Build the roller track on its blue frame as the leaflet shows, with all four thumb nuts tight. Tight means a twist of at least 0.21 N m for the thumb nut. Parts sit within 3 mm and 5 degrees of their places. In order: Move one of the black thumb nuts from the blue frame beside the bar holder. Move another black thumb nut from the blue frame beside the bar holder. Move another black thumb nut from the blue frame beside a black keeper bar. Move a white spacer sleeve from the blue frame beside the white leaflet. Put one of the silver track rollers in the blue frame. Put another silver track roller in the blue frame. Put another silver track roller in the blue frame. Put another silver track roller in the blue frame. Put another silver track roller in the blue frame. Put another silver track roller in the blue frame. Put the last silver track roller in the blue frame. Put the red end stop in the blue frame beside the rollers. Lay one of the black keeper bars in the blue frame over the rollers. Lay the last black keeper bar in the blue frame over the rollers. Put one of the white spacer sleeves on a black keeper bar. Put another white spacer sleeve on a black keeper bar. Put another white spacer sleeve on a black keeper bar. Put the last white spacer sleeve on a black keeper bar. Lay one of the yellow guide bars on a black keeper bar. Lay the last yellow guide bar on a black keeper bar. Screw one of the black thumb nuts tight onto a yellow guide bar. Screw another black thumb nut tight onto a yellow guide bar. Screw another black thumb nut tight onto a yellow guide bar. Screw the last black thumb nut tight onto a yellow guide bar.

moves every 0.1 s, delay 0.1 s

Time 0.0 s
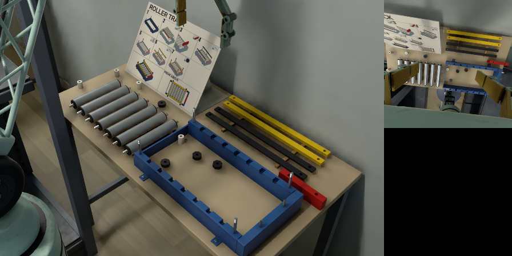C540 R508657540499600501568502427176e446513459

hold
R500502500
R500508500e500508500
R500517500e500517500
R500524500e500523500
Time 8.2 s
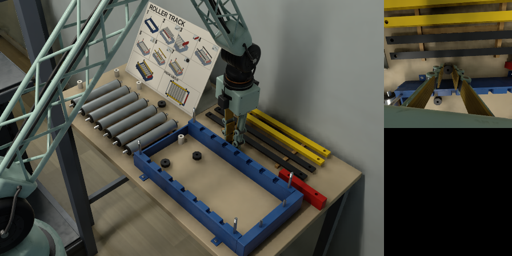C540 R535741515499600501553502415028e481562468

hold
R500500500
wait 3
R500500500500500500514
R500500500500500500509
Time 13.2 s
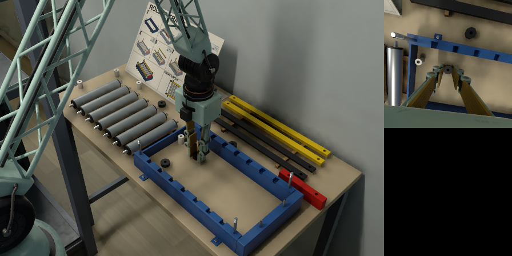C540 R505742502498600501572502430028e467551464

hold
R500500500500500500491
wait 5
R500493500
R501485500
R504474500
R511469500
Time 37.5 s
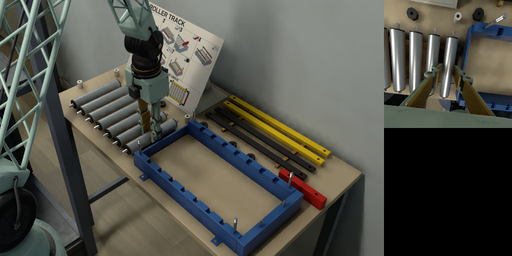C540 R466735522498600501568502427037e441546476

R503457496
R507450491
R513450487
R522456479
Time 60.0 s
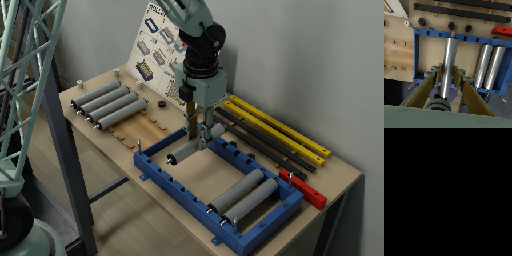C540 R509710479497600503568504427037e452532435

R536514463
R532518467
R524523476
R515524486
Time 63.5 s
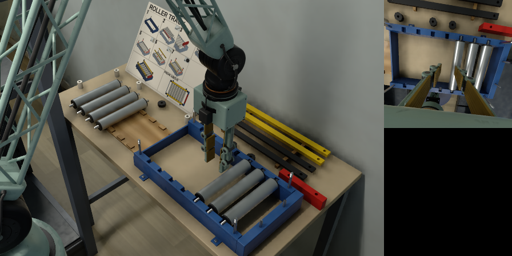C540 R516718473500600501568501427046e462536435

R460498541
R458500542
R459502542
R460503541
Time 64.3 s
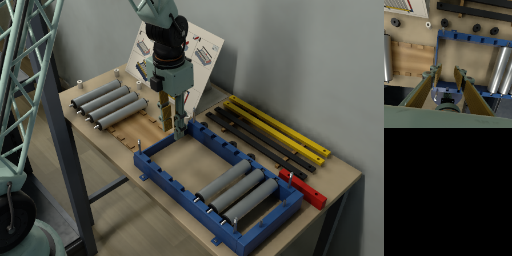C540 R483718507501600499568499427043e443535454

R459504540
R460505540
R459505541
R459504541
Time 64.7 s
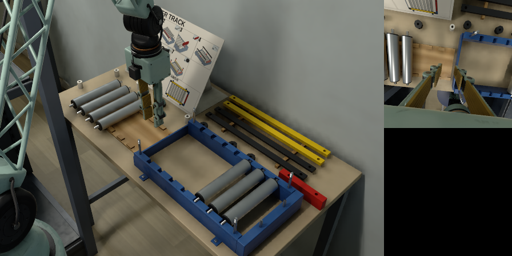C540 R465720526501600499568499427043e432538467

R459503542
R460505542
R461507541
R463508538
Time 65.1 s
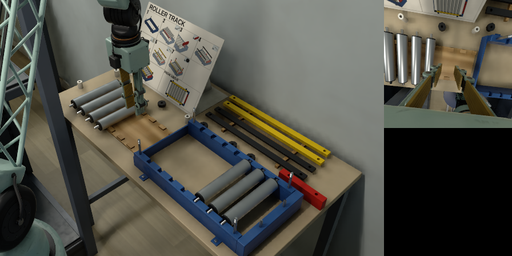C540 R450721541501600499568499427043e426541475

R469510531
R478513523
R488514512
R495512505
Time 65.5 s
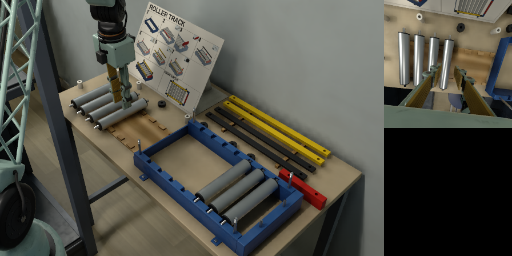C540 R438726553500600499568500427043e419547486

R499507501
hold
hold
hold
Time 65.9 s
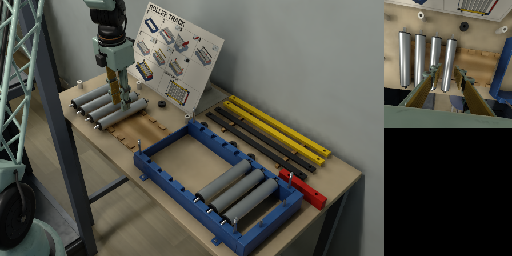C540 R438728553499600501568501427043e419547487

hold
R500506499
R500512499
R500518500
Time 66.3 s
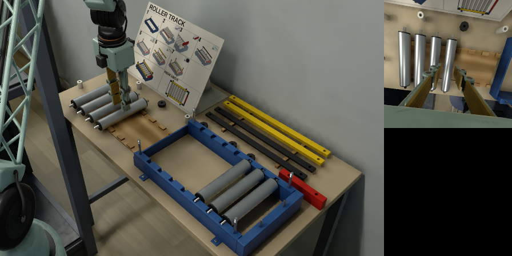C540 R438730553499600501568501427043e420548488

R500519500
R500515500
R500510500
R500505500
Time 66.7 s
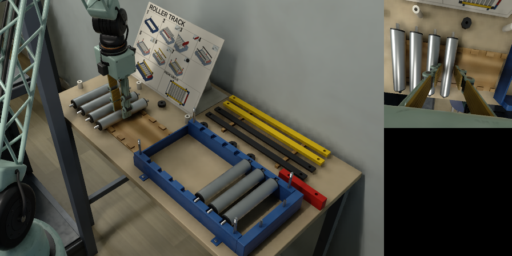C540 R438736553499600501568501427043e421552492

hold
hold
R500500500500500500487
hold
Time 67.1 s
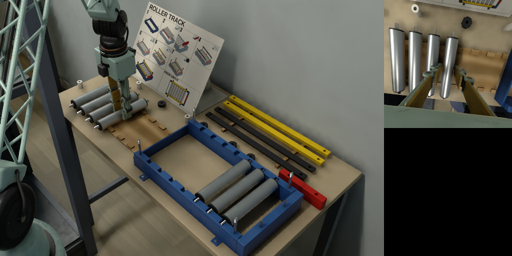C540 R438737553499600501568502427043e421552492

hold
hold
hold
hold
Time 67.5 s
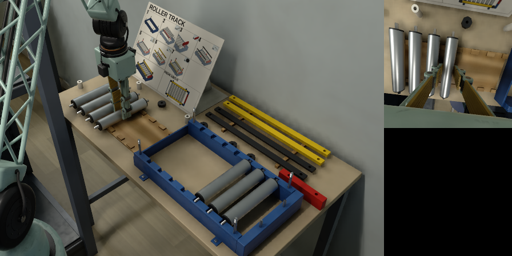C540 R438737553499600501568502427037e421552492

R500500500500500500490
hold
hold
R500493500
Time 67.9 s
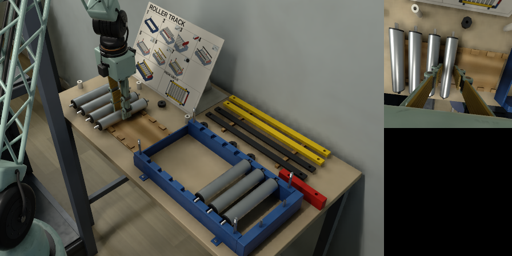C540 R438737553499600501568502427037e421552492

R500483500
R502468498
R505457494
R514453486
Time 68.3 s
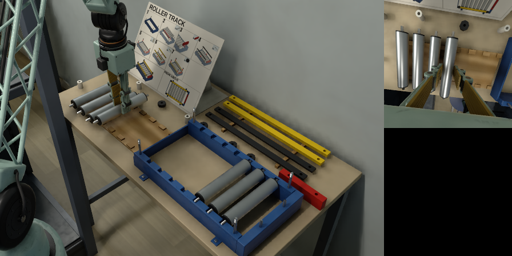C540 R439728553499600501568502427037e420549488

R523457478
R532465470
R535472465
R538481462
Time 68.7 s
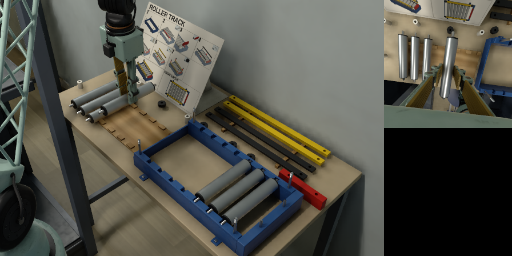C540 R450710541498600503568503427037e423536467

R538487460
R540491459
R540493458
R541495460
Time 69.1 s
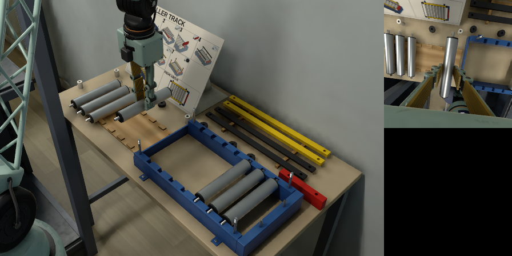C540 R467706524497600503568504427037e430532455

R540496461
R539496461
R539494460
R540494460
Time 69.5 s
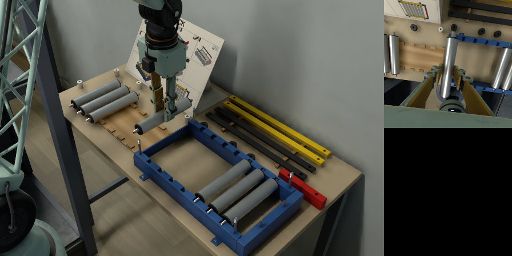C540 R481705509497600503568504427037e435530448

R541496459
R541498458
R541501458
R540507459
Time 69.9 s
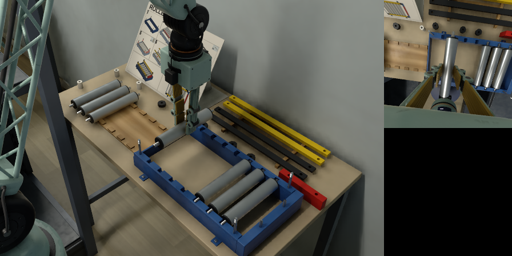C540 R497703492497600503568504427037e442529439

R539515461
R533525468
R527533475
R517535485
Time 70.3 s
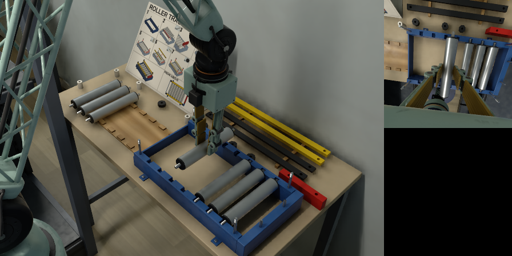C540 R513713476497600502568504427037e456533435

R508531492
R502523497
R500514498
R500506499
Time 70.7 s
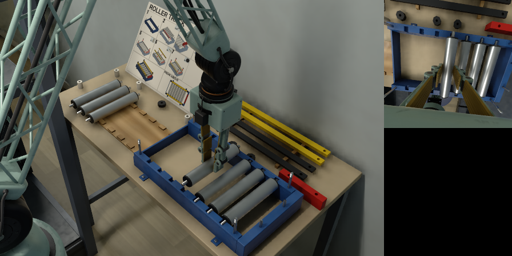C540 R515723474499600501568502427037e463538439

R500501500
hold
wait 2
R500506500
R499513500
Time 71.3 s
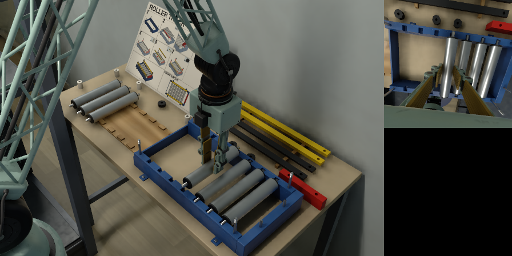C540 R515724474499600501568502427037e465539440

R500515501
R499511500
hold
R500501500
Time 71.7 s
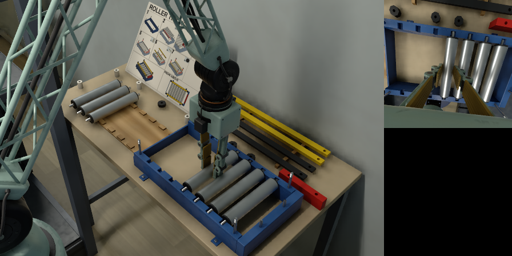C540 R515730474499600501568502427037e468541442

hold
hold
R500499500
hold
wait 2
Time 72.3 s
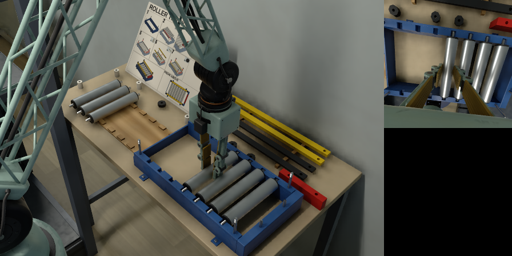C540 R515730474499600501568502427037e468541442

R500500500500500500515
R500500500500500500504
hold
R500501499
hold
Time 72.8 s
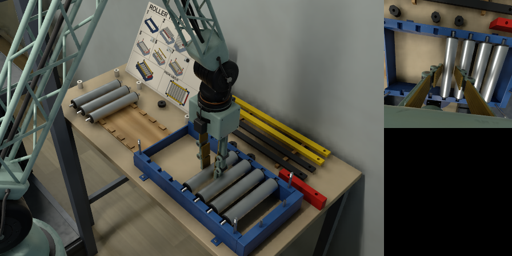C540 R515730474499600501568501427041e468541442

hold
hold
R500493500
R499484500500500501505
R498477501
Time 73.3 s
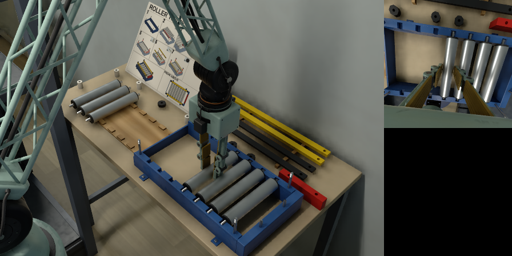C540 R515728474499600501568501427041e466540441

R496476505
R486480516500500500497
R474484527
R465492536
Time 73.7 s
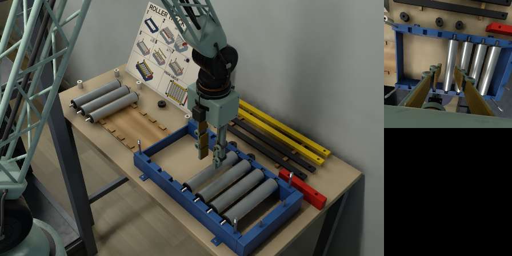C540 R513719477499600501568502427045e459536439

R461497540
R459500541
R459501541
R459502540
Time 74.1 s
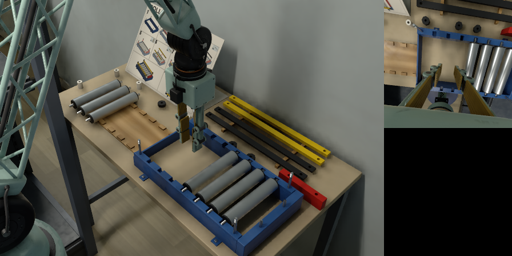C540 R497717493500600500568500427043e449534447

R459503541
R458502541
R457501542
R457502541
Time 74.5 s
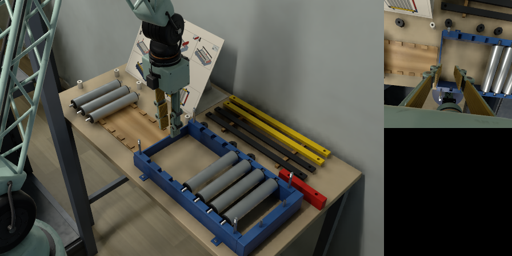C540 R480718510500600499568499427043e440535457

R458503541
R459505542
R460505543
R461505543
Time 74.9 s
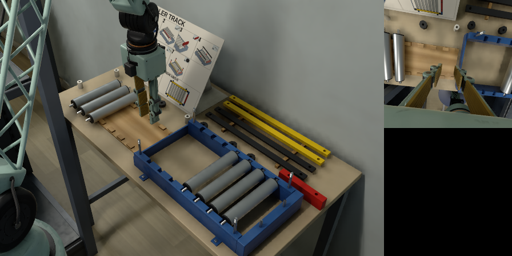C540 R461719529500600499568499427043e429539469

R460504542
R459505543
R458505543
R460507541
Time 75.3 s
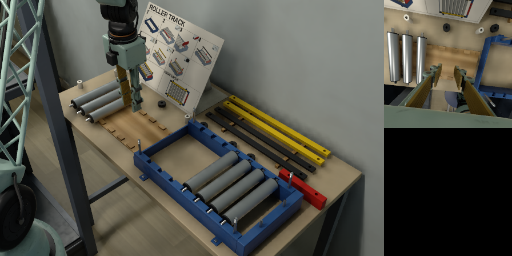C540 R445720547500600499568499427043e420543480

R464510538
R471512530
R477513523
R486513513
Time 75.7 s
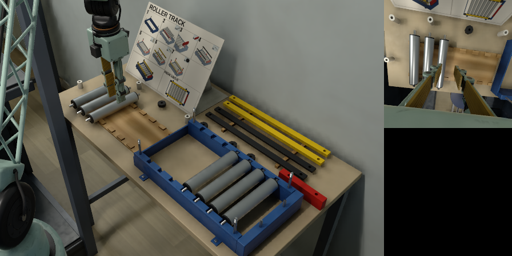C540 R432724560500600499568499427043e415548488

R493512506
R499507501
hold
hold
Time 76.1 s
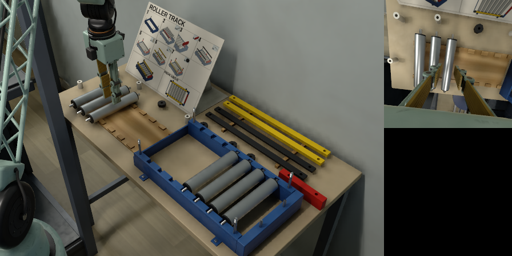C540 R428728563499600500568501427043e414550492

hold
hold
R500506500
R501512499
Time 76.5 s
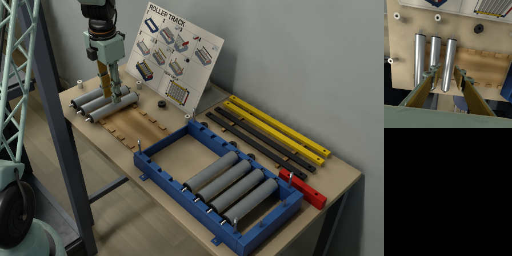C540 R428728563499600501568502427043e414551492

R501517500
R500518500
R500515500
R500511499
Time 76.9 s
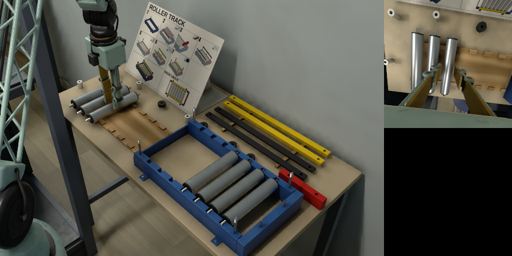C540 R429735563498600501568502427043e415554497

R500505499
hold
hold
R500500500500500500488
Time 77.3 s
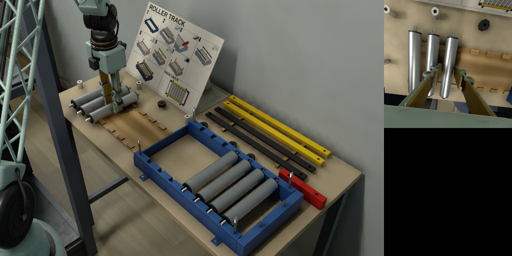C540 R429737563499600501568502427043e415555497

hold
R500500500
hold
hold
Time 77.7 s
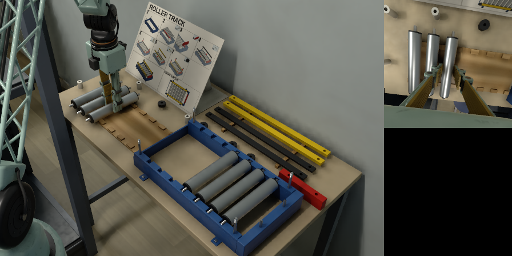C540 R429737563498600501568502427037e416555497

hold
R500500500500500500490
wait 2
R500492500
R500482500
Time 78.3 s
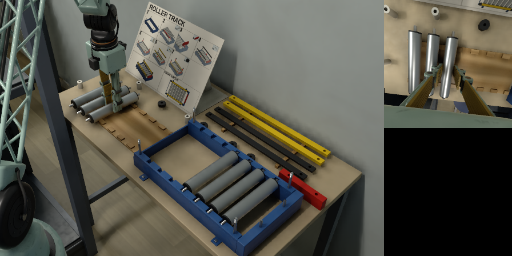C540 R429737563498600501568502427037e416555497

R502467497
R506457494
R514453485
R522457477
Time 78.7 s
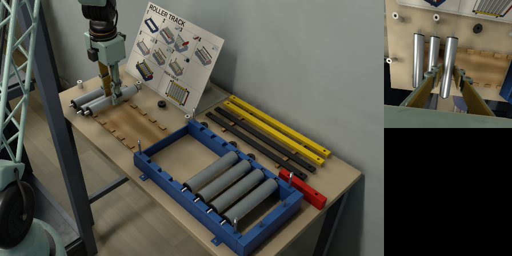C540 R430723561499600502568502427037e415546485

R530466470
R535474466
R539484463
R539489460
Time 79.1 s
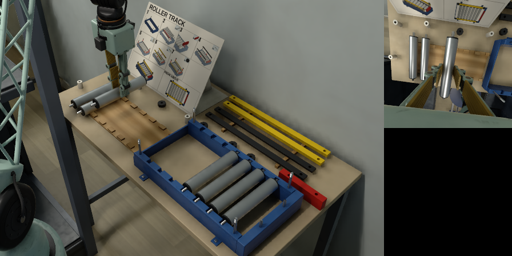C540 R443710549498600502568503427037e420537470

R540492460
R541494459
R542494458
R542494459
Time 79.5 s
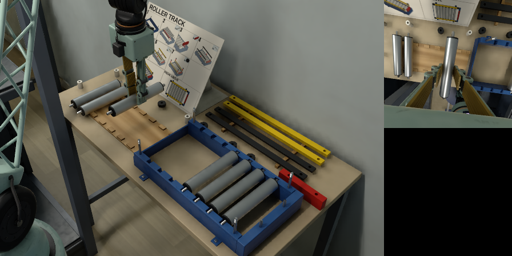C540 R457707534497600502568504427037e426534462

R541494459
R540494459
R540494459
R540494459
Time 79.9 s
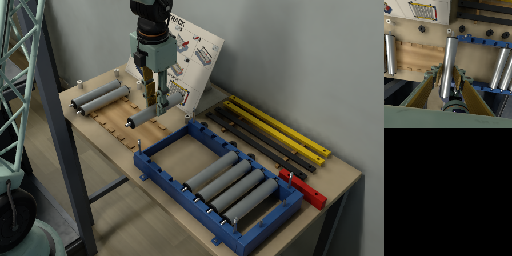C540 R476705515497600503568504427037e434530448

R540496459
R539499460
R538506460
R537514462
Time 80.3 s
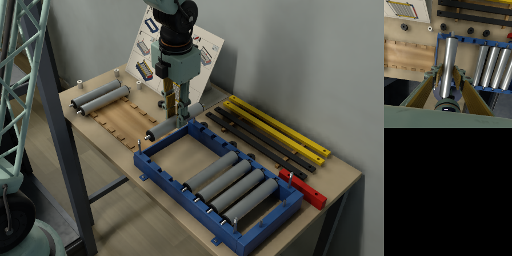C540 R490704500497600503568504427037e440529442

R533525468
R527532475
R516535485
R507532493
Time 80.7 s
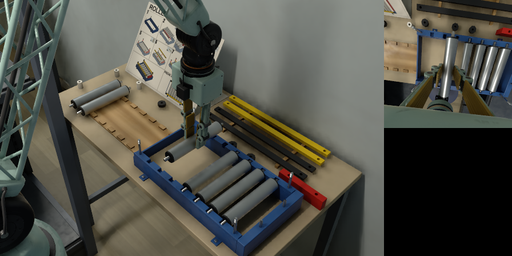C540 R505715485497600502568504427037e454535442

R502523498
R501514499
hold
R500501500
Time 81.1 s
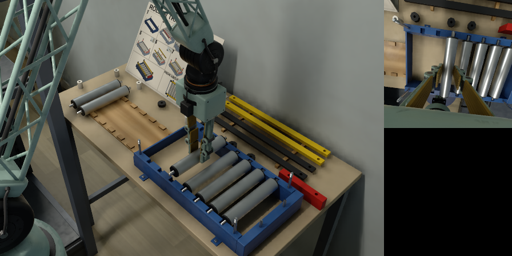C540 R506723484498600501568502427037e458538445

R500499500
hold
hold
hold
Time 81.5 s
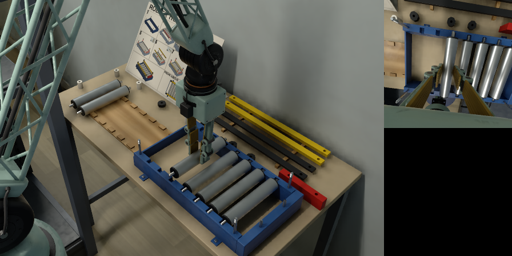C540 R506724484498600501568502427037e459538445

R501506499
R502513498
R502515499
R500511499
R500505500
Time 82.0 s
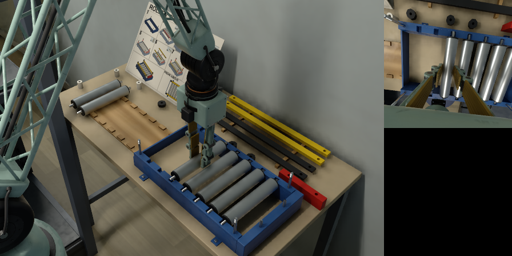C540 R506729484498600501568502427037e463541448

hold
hold
R500500499501500500514
R500500499500500500504
